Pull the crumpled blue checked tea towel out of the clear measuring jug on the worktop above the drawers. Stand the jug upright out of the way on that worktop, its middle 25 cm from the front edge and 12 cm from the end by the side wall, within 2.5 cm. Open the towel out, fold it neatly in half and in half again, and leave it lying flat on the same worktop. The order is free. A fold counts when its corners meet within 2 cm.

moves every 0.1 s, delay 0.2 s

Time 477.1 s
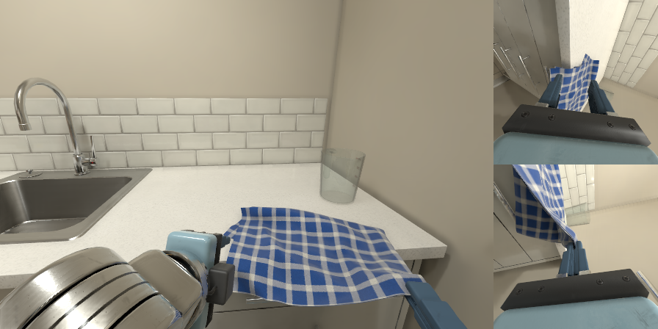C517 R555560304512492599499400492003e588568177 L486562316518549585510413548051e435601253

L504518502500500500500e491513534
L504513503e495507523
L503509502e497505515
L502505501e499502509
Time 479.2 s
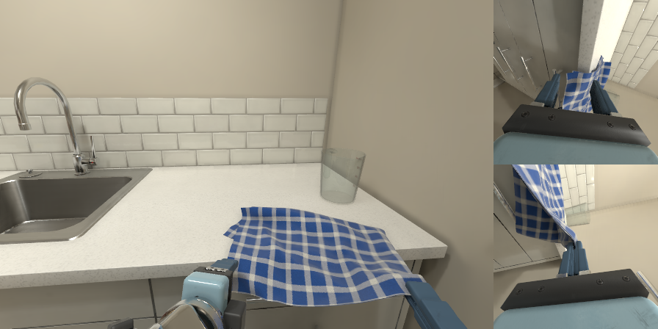C517 R555560304512491599499400492003e588568177 L490574319517546587509411545062e430608272

L503501507
L502499506
L502497506
L502497506
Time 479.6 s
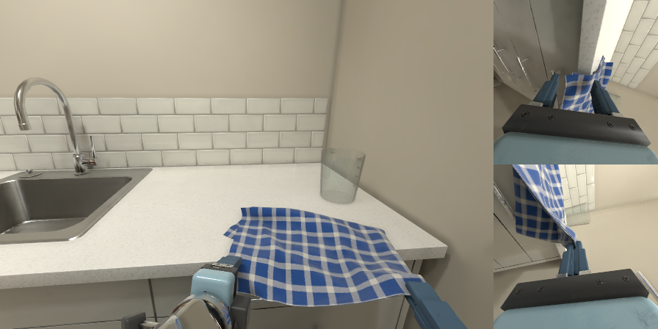C517 R555560304512491599499400492003e588568177 L491575322517546587509411545062e430609274

L501496503
L500494501500500500495
L499492499
L499492497500500500495
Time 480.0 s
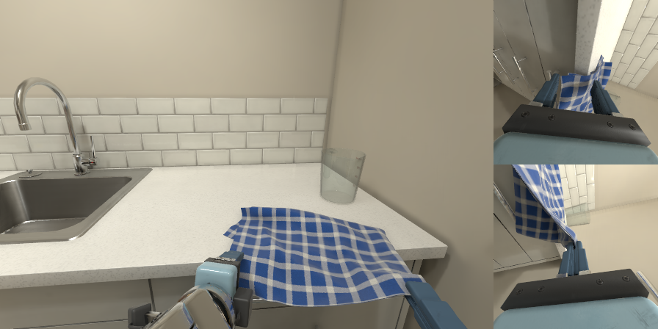C517 R555560304512491599499400492003e588568177 L491574324517546587509411545056e430607275

L499492495
L499492494500500500495
L499491494
L499491494500500500495
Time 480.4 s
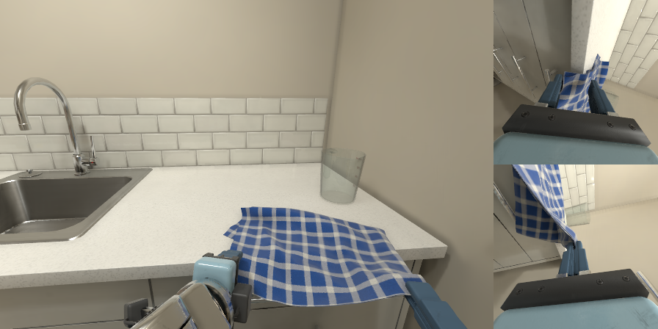C517 R555560304512491599499400492003e588568177 L491571322517546587509411545046e431605274

L499491494
L499491495501500500496
L500491497
L500491498
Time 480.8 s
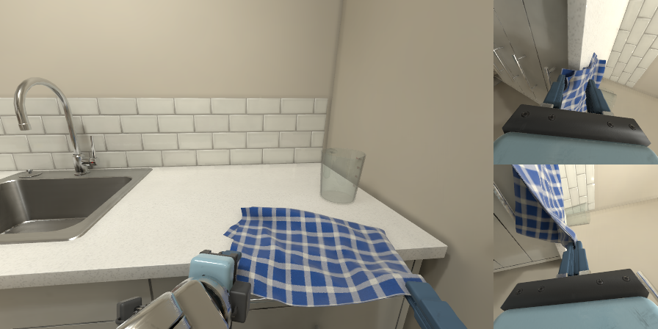C517 R555560304512491599499400492003e588568177 L491568320517546587509411545037e431603273

L500493498
L499495499
hold
hold
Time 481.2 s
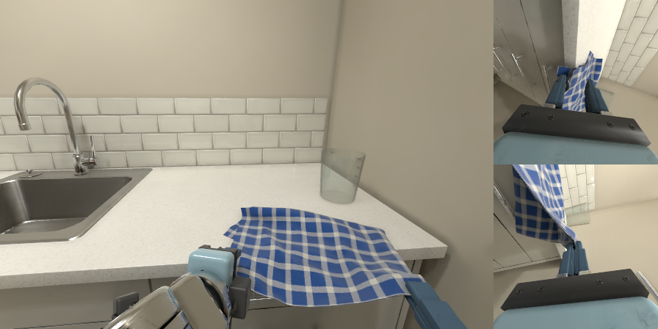C517 R555560304512491599499400492003e588568177 L491565320517545588509411544037e432601273

L500498499
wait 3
L500500500500500500495
L501500500500500500486
L501501501
L501502501500500500493
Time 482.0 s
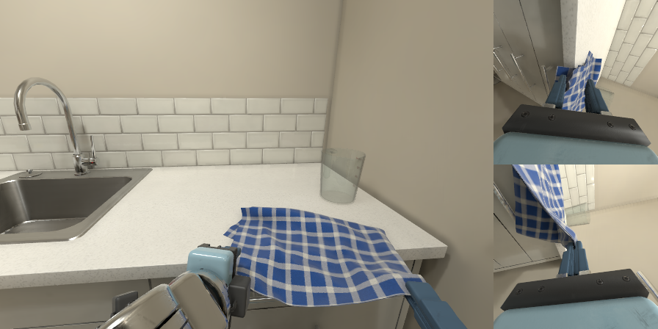C517 R555560304512491599499400492003e588568177 L491565320517545588509411545027e432601273

L501502501
hold
hold
L500499500
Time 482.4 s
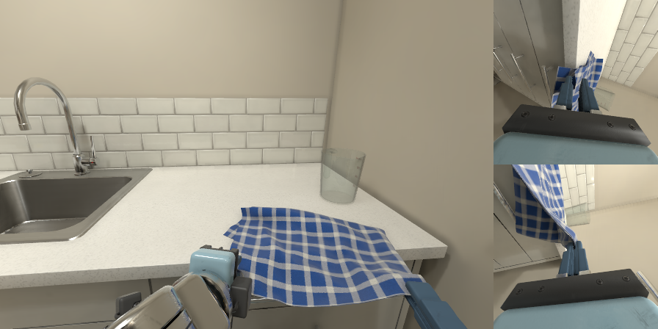C517 R555560304512491599499400492003e588568177 L491566321517545587509411545016e432602273

hold
L500499499500500500484
L500499499
hold
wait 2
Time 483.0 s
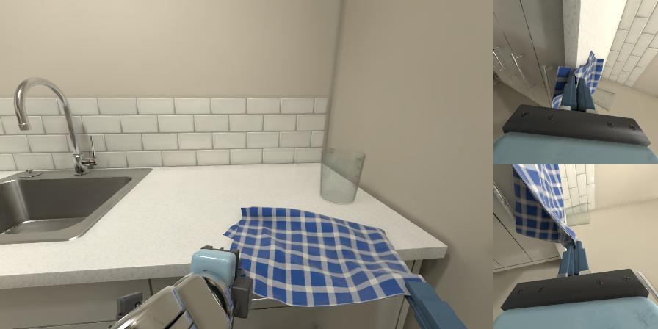C517 R555560304512491599499400492003e588568177 L491567321517545587509411545001e432602273

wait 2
L501492501501500499500
L502485504
L504474507503501499500
L505466510504502500500
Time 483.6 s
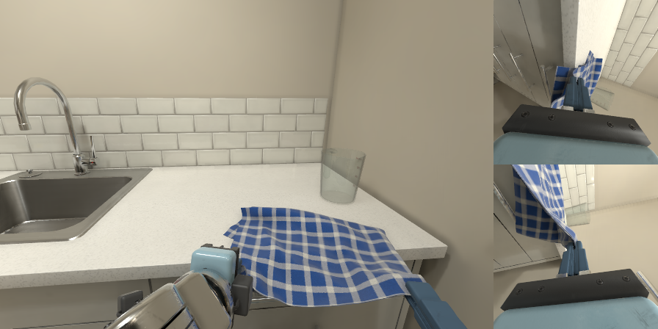C517 R555560304512491599499400492003e588568177 L492564322517545588508411544001e432600274

L506461512505502499500
L507461513505502499500
L510464516505502499500
L514469519505503499500
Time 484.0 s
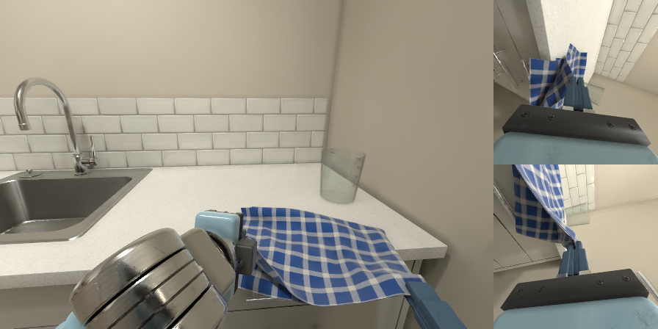C517 R555560304512491599499400491003e588568177 L494550326520540590508408539001e436591276

L518473524505503499500
L520477526504503499500e510484521
L521480527504504499500
L522483527504504499500
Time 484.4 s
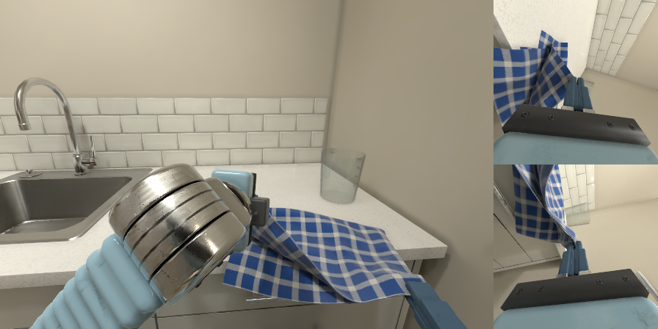C517 R555560304512491599499400492003e588568177 L501539336524535591509406534001e440583283

L522491527503504499500
L522498527502504500500
L521503527502504500500
L521506526501503500500
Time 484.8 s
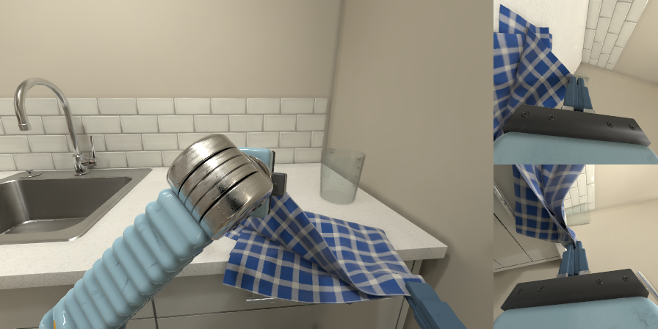C517 R555560304512492599499400492003e588568177 L510536347529532590510405530001e443580290

L517509523500503500500
L513513520499503500500
L506517514497502501500
L500521509496501501500e496510507
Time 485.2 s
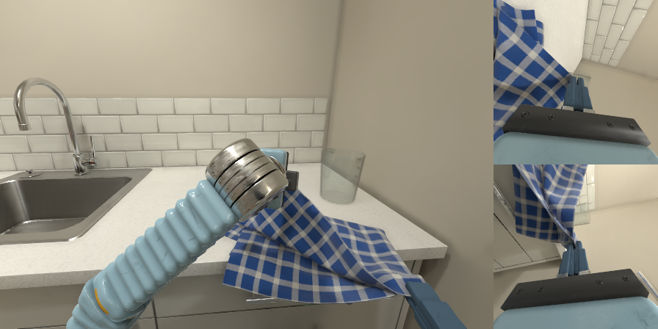C517 R555560304512492599499400492003e588568176 L517540357533532589511405530001e444580296

L497523506496500502500e495512505
L496523506496500502500
L497518504496500502500
L497512502497500501500
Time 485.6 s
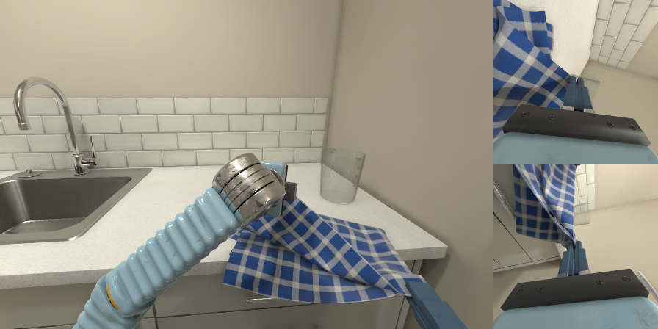C517 R555560304512492599499400492003e588568176 L517549361533538586514408535001e443584298

hold
hold
hold
hold
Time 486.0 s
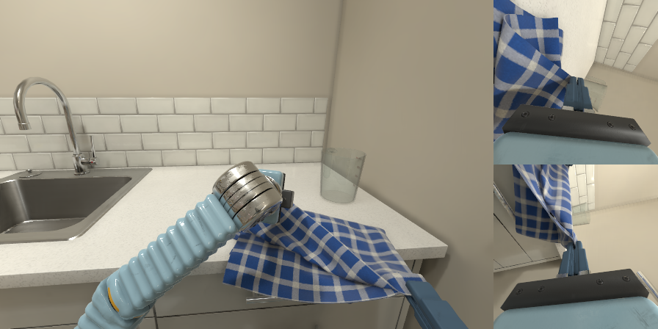C517 R555560304512491599499400492003e588568176 L516553362533541585514409538001e442585298

L498495495500499500500
L496490489501498499500
L493482481503498499500
L491477476503497499500
L490475472503496499500
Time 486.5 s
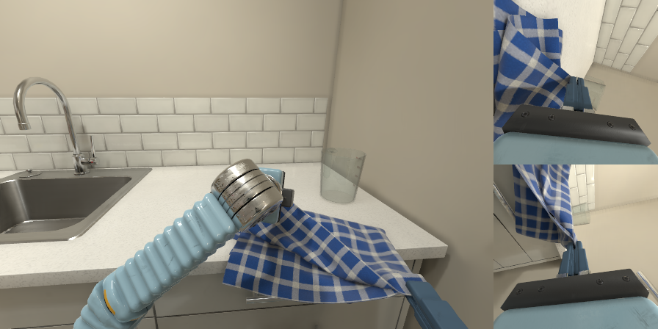C517 R555560304512491599499400492003e588568176 L515550358531539587513408537001e442584295

L489477471503496499500
L485485470502496500500e498498486
L481493469501496500500
L479501468500497500500
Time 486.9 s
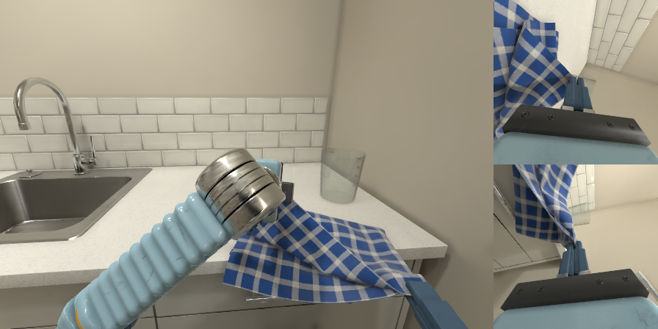C517 R555560304512491599499400492003e588568176 L510541347527536590510407534001e442581289

L477505468499497500500
L477508469498497501500
L478511470498496501500
L482515474497497501500
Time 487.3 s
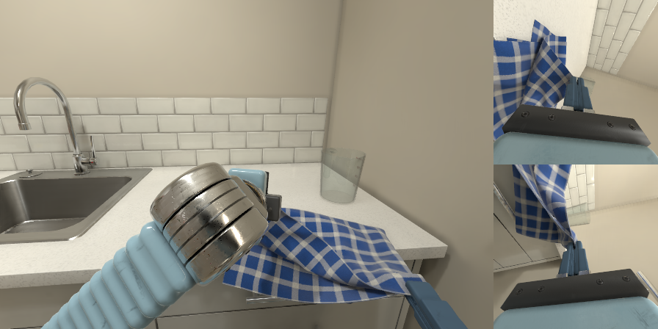C517 R555560304512491599499400492003e588568177 L501543334523536590509407535001e439585282

L484519478497497500500
L486523481496498501500
L488524483496498501500
L490523487
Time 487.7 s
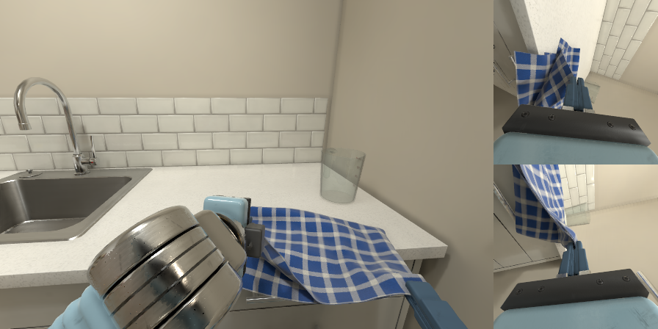C517 R555560304512492599499400492003e588568177 L495551325519540590508408539001e435591275

L493521489497499500500
L496518492497500500500
L498515494497500501500
L499511497498500501500
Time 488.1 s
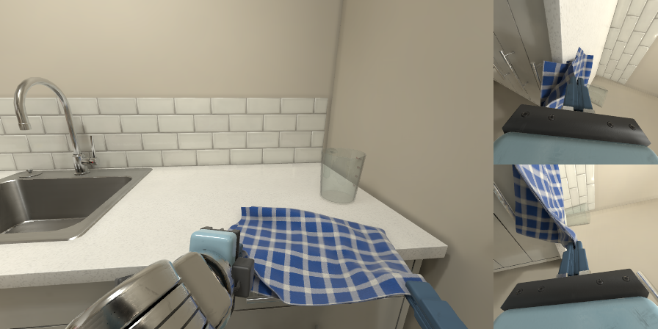C517 R555560304512491599499400492003e588568177 L491560321517543589508410543001e433598273

L499507498
L499503499499500500500
hold
hold
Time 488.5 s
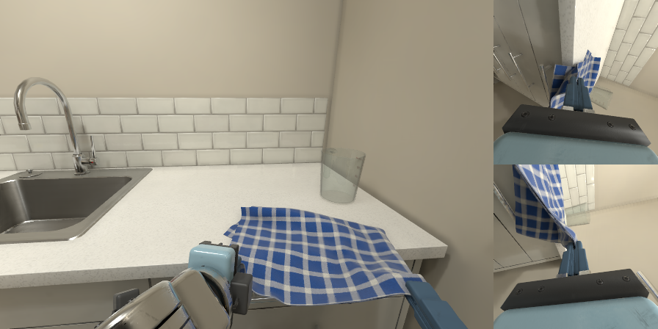C517 R555560304512491599499400492003e588568177 L491564320517545588508411544001e432600272

L499499499
L497500498501500500500
L494500498502500500500
L492500499502500499500
L491501499502500499500
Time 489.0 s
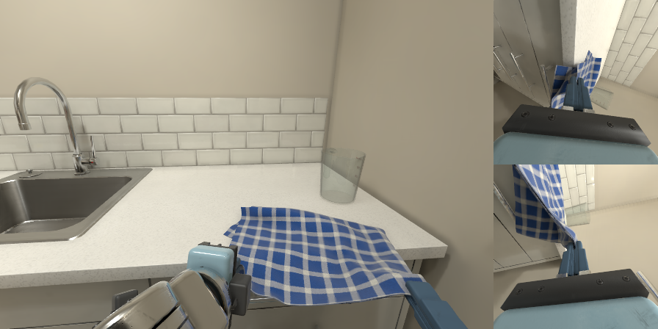C517 R555560304512491599499400492003e588568177 L490564320517545588508411544001e432602272

L492501498502500500500
L493500498502500500500
L495500499502500500500
hold
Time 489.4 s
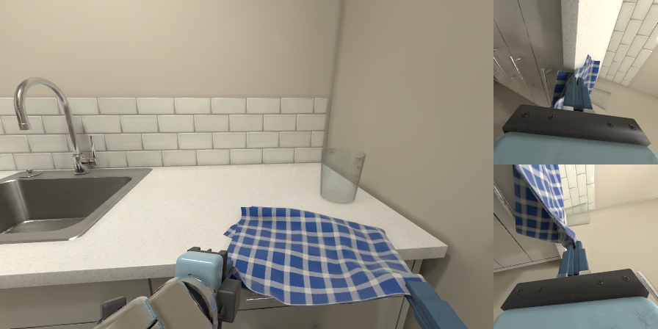C517 R555560304512491599499400492003e588568177 L487565319517542589508409541001e431605272

hold
hold
L500498499503500499500e499504504
L500498499506500499500e498508506
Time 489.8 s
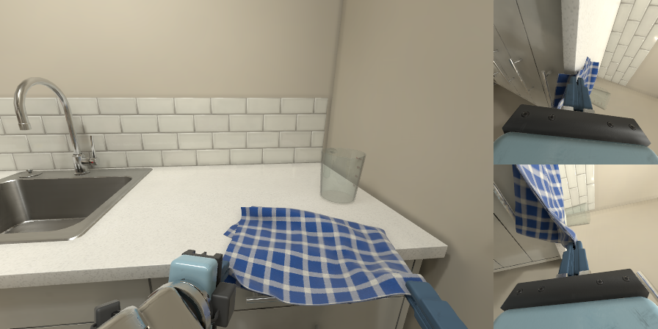C517 R555560304512491599499400492003e588568177 L486566319517541590508409540001e430607272

L500499499508500498500e498511514
L500499499509500498500e497514522
L500498501509500498500e499511525
L501497502508500499513e500508521
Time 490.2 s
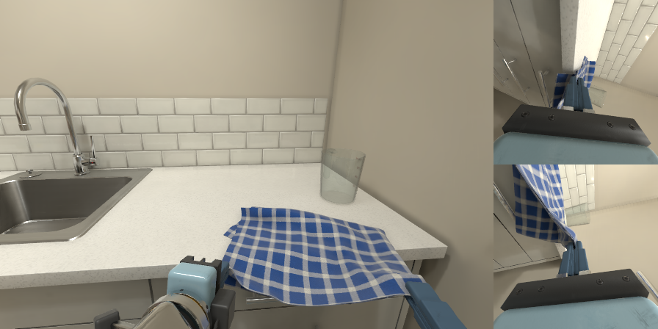C517 R555560304512492599499400492003e588568177 L486566319518531593505405531001e430611278

L502497503
L502497503
L502497503
L502498503
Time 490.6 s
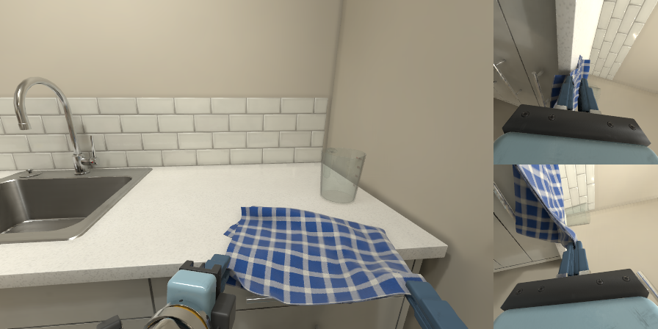C517 R555560304512491599499400492003e588568176 L487565320518525595505403524014e430612283

L502498503
L501499503
L501499503
L501500504
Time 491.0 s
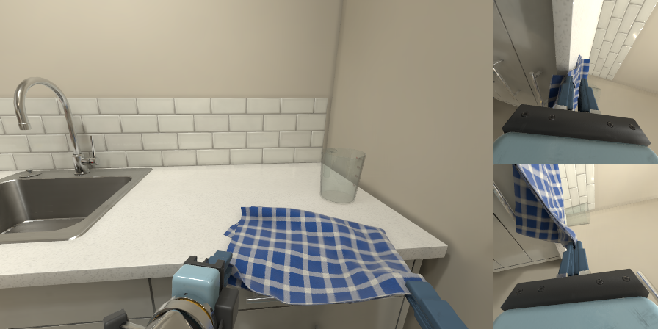C517 R555560304512491599499400492003e588568176 L487565322518525595505403524014e430612284

L502500503
L502500503
L501499502
L501499502
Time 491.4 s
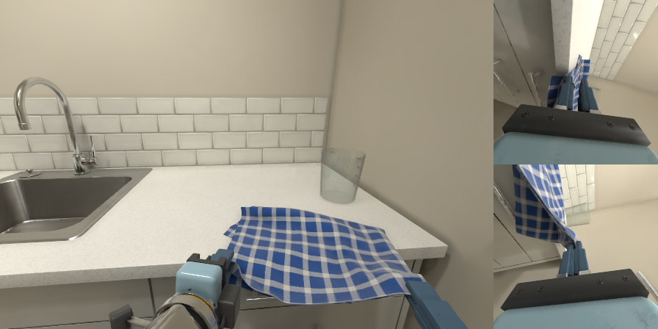C517 R555560304512491599499400492003e588568176 L488565324519525595505403524014e430612285

hold
hold
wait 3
L499499497
L499499494499500500510
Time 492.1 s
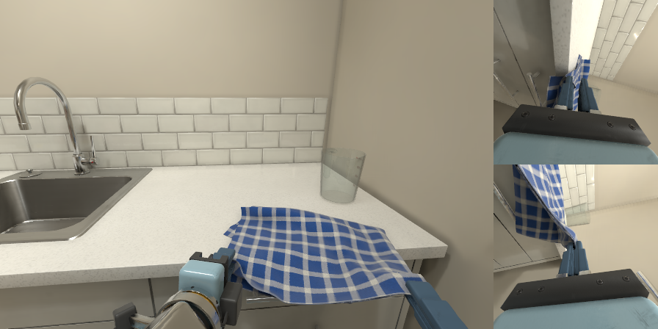C517 R555560304512491599499400492003e588568176 L488565324518525595505403524014e430612285

L498499489497500500500
L498499487496500501513
L498500486495500501500
L498501487495500501509
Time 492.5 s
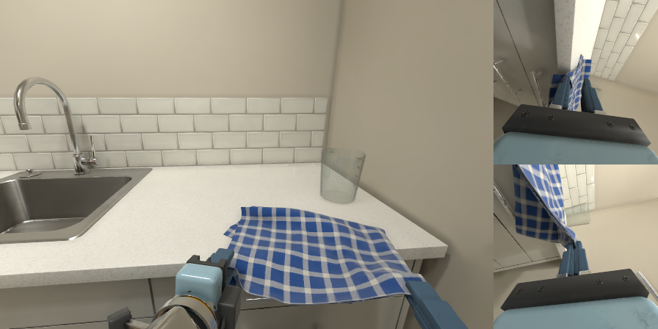C517 R555560304512491599499400492003e588568177 L488565321518528594505404527033e430611283

L499503489495500501500
L499505490495500501507
L500506492494500501500
L500506494494500501507
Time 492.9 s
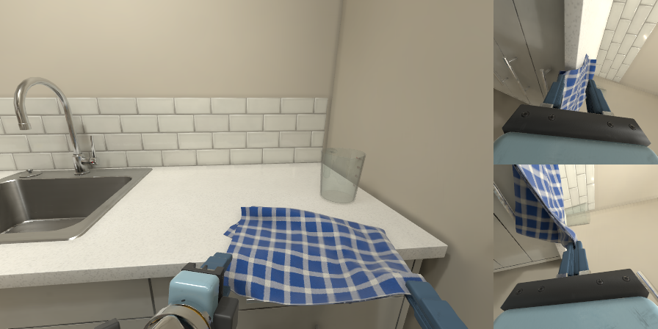C517 R555560304512491599499400492003e588568177 L487567316518535592506406534049e430609279

L501508498495500501500
L502510501496500501506
L502511504496500501500
L502510505
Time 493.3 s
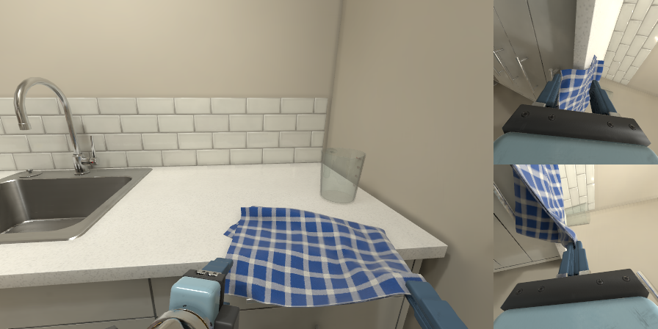C517 R555560304512491599499400492003e588568177 L488571315517541589508409541062e430608278

L502508504497500500500
L501505502
L500502501
L500500500
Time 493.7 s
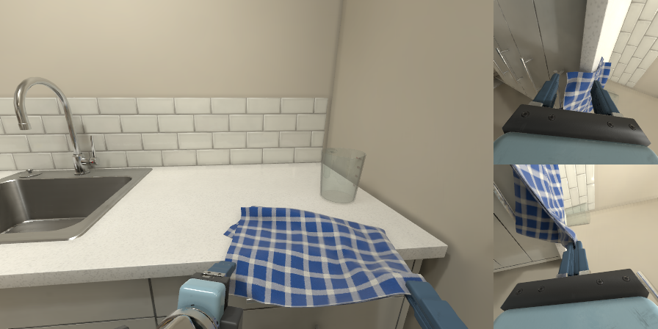C517 R555560304512491599499400492003e588568176 L488575317517545588508411544062e430610279

hold
hold
L500495498
L499490497499500500500
L499482495
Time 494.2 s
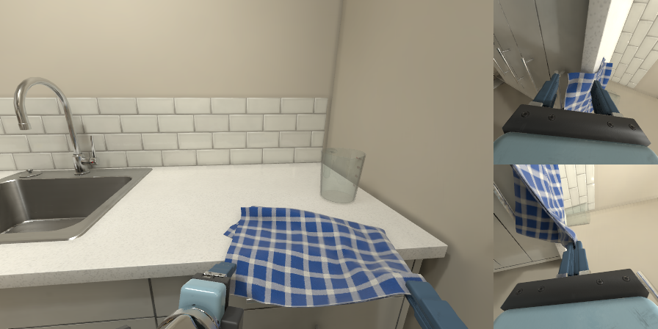C517 R555560304512491599499400492003e588568176 L488575317517545588508411544062e430610279

L499476494499501501500e504481489
L501470494498502501500e505477482
L504467497497502501485e508472477
L509467503495503501500e512467476
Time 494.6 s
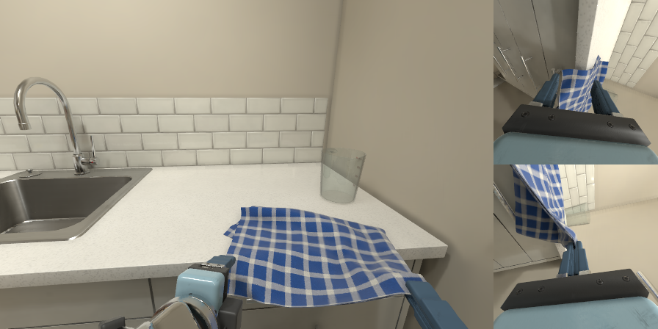C517 R555560304512491599499400491003e588568177 L488568316518547587509412546062e432602275

L514468509494504501476e515464483
L519472515492505502500e518461488
L524475519491505502483e522459491
L529482521490505503500e524460495
